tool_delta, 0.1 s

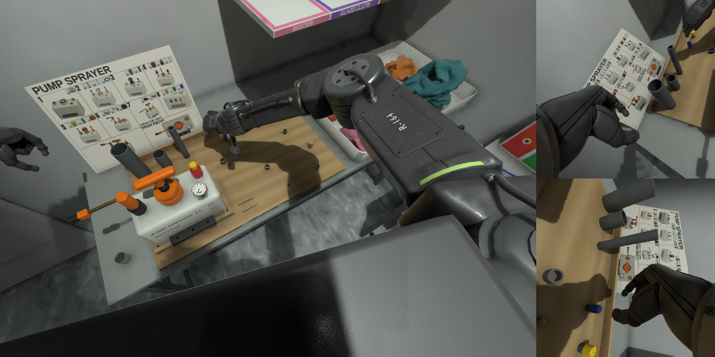R -166 565 496, 5 84 54, -99 -3 13, 14, tips 13 20 104, 13 57 105, 5 37 62, -9 34 55, -18 33 50. L -516 408 271, 0 100 0, -5 0 -100, 16, tips 13 -19 105, 13 -60 105, 5 -36 62, -8 -34 55, -18 -32 50. Base. Head -15 61. Camera 680, 0 88 48, 100 0 0

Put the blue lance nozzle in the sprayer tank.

R498493545495491486502t500499500i499503500m500500500r500499500l500500499 L500500500t501501500i500500500m500500500r500500500l500500500 B500500500
